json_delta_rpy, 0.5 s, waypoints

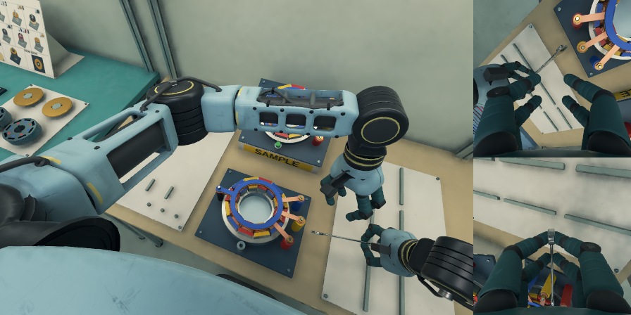R 351 -233 974, 34 8 -94, -92 -17 -35, 0, tips 19 -6 129, 19 4 130, -19 7 131, -19 -8 130. L 373 -125 1083, -14 -21 -97, 53 81 -26, 31, tips 19 24 131, 19 -23 131, -19 -24 131, -19 23 131. Base. Camera 119 24 1529, 51 21 -83, 38 -93 0

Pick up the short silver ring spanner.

{"right": {"position": {"x": 41.8, "y": 19.6, "z": 27.0}, "rotation": {"roll": 3.1, "pitch": -19.5, "yaw": 18.0}, "thumb": {"thumb_x": 0.0, "thumb_y": 12.0, "thumb_z": -6.0}, "index": {"index_x": 0.0, "index_y": -19.9, "index_z": -12.0}, "middle": {"middle_x": 0.0, "middle_y": -25.0, "middle_z": -15.9}, "ring": {"ring_x": 0.0, "ring_y": 25.0, "ring_z": -15.0}}, "left": {"position": {"x": 0.2, "y": 0.2, "z": -0.1}, "grip": 0.27, "thumb": {"thumb_x": 0.0, "thumb_y": -0.5, "thumb_z": 0.0}, "index": {"index_x": 0.0, "index_y": 0.2, "index_z": 0.0}, "middle": {"middle_x": 0.0, "middle_y": 0.2, "middle_z": 0.0}, "ring": {"ring_x": 0.0, "ring_y": 0.2, "ring_z": 0.0}}, "base": {"forward": 0.0, "left": 0.1, "turn_left": 0.0}}
